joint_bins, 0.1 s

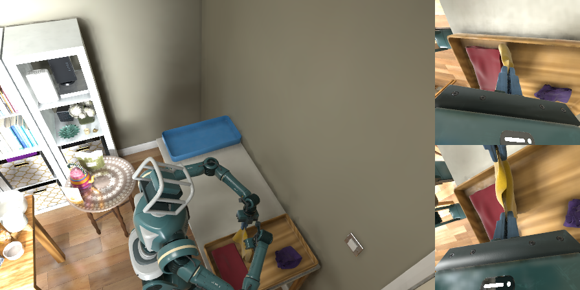R joints 74 53 -72 103 -82 90 -34, 431 -197 920, -14 28 -95, 98 -10 -17, 3. L joints 90 2 -94 69 -74 82 147, 452 -84 914, -20 -16 -97, 97 -18 -17, 3. Torso joints 361. Base. Camera -37 -758 2451, 27 62 -73, 93 -36 4

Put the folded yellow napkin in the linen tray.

128 126 127 123 128 130 124 0 127 126 128 124 128 128 126 0 128 128 128 128
